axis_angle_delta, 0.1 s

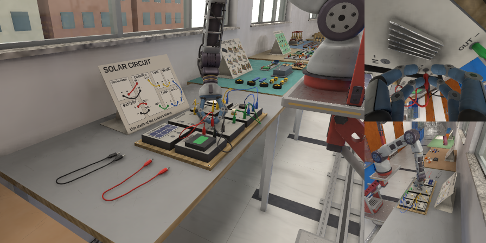R 556 87 65, -29 42 -86, -88 -47 7, 22, tips 18 -20 130, 18 18 128, -18 14 146, -18 -9 143. Base. Camera 132 953 451, 50 -78 -37, -84 -54 -1

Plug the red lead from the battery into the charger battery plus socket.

position: 0.0 0.0 0.0; gripper: 2.2; thumb: 0.0 -0.1 0.0; index: 0.0 -0.1 0.0; middle: -0.2 -0.9 -0.4; ring: 0.0 0.7 -0.3
